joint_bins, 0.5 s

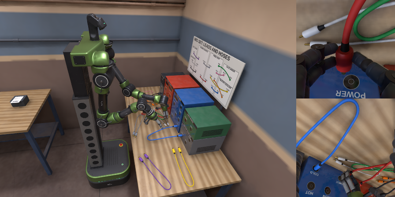R joints 14 -13 140 -4 -84 -148, 422 -275 182, 20 24 -95, -76 65 0, 126, tips 0 -75 146, 12 74 146, -12 74 147. L joints -35 31 64 -36 -99 -64, 606 -64 57, 21 -13 -97, 17 98 -10, 18, tips 0 16 145, 12 -19 147, -12 -19 147. Torso joints 631. Base. Camera 158 -1172 1061, 19 80 -56, 98 -20 4

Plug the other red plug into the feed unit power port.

128 128 128 128 128 128 254 128 128 128 128 128 128 128 128 128 131 136 115 133 125 144 8 128 128 128 128 128 128 128 128 128 128 128 128 128
